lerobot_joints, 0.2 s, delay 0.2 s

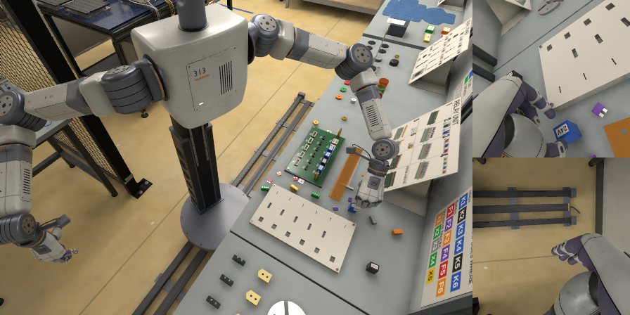R joints 107 134 -129 102 71 -76 -4, 62 -582 102, -66 24 -71, 67 -24 -71, 96, tips 15 -12 123, 21 106 124, 4 106 125, -13 107 122, -28 104 102. L joints 63 53 -95 74 119 -36 -64, 565 293 65, 0 0 -100, -49 87 -1, 18, tips 15 -24 124, 15 -70 126, 6 -43 74, -10 -40 66, -22 -39 60. Torso joints 820. Base. Camera 672 -330 910, -51 37 -78, 61 79 -2
{"right_j1.pos": 107.2, "right_j2.pos": 134.4, "right_j3.pos": -128.7, "right_j4.pos": 102.0, "right_j5.pos": 71.1, "right_j6.pos": -75.5, "right_j7.pos": -4.5, "right_grip.pos": 100, "right_thumb_x.pos": 15.0, "right_thumb_y.pos": -12.0, "right_thumb_z.pos": 123.1, "right_index_x.pos": 21.1, "right_index_y.pos": 105.7, "right_index_z.pos": 124.2, "right_middle_x.pos": 4.0, "right_middle_y.pos": 106.2, "right_middle_z.pos": 125.3, "right_ring_x.pos": -12.5, "right_ring_y.pos": 106.7, "right_ring_z.pos": 121.6, "right_little_x.pos": -28.1, "right_little_y.pos": 104.4, "right_little_z.pos": 102.2, "left_j1.pos": 63.1, "left_j2.pos": 53.3, "left_j3.pos": -94.6, "left_j4.pos": 73.9, "left_j5.pos": 119.3, "left_j6.pos": -35.5, "left_j7.pos": -64.0, "left_grip.pos": 19, "left_thumb_x.pos": 15.4, "left_thumb_y.pos": -23.6, "left_thumb_z.pos": 124.0, "left_index_x.pos": 14.9, "left_index_y.pos": -69.9, "left_index_z.pos": 125.6, "left_middle_x.pos": 6.1, "left_middle_y.pos": -43.2, "left_middle_z.pos": 74.2, "left_ring_x.pos": -9.7, "left_ring_y.pos": -39.7, "left_ring_z.pos": 66.4, "left_little_x.pos": -21.6, "left_little_y.pos": -39.1, "left_little_z.pos": 59.7, "t1.pos": 819.6, "forward.pos": 0.0, "left.pos": 0.0, "turn_left.pos": 0.0}

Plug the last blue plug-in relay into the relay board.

{"right_j1.pos": 107.2, "right_j2.pos": 134.4, "right_j3.pos": -128.7, "right_j4.pos": 102.0, "right_j5.pos": 71.1, "right_j6.pos": -75.5, "right_j7.pos": -4.5, "right_grip.pos": 100, "right_thumb_x.pos": 14.9, "right_thumb_y.pos": -11.9, "right_thumb_z.pos": 123.1, "right_index_x.pos": 21.1, "right_index_y.pos": 105.6, "right_index_z.pos": 124.2, "right_middle_x.pos": 3.9, "right_middle_y.pos": 106.2, "right_middle_z.pos": 125.3, "right_ring_x.pos": -12.6, "right_ring_y.pos": 106.7, "right_ring_z.pos": 121.6, "right_little_x.pos": -28.1, "right_little_y.pos": 104.3, "right_little_z.pos": 102.2, "left_j1.pos": 61.9, "left_j2.pos": 51.5, "left_j3.pos": -95.9, "left_j4.pos": 70.9, "left_j5.pos": 122.2, "left_j6.pos": -34.4, "left_j7.pos": -67.6, "left_grip.pos": 21, "left_thumb_x.pos": 14.5, "left_thumb_y.pos": -21.9, "left_thumb_z.pos": 124.0, "left_index_x.pos": 14.9, "left_index_y.pos": -71.5, "left_index_z.pos": 125.5, "left_middle_x.pos": 6.0, "left_middle_y.pos": -43.3, "left_middle_z.pos": 74.5, "left_ring_x.pos": -9.8, "left_ring_y.pos": -39.8, "left_ring_z.pos": 66.6, "left_little_x.pos": -21.0, "left_little_y.pos": -38.9, "left_little_z.pos": 59.3, "t1.pos": 819.4, "forward.pos": 0.0, "left.pos": 0.0, "turn_left.pos": 0.0}
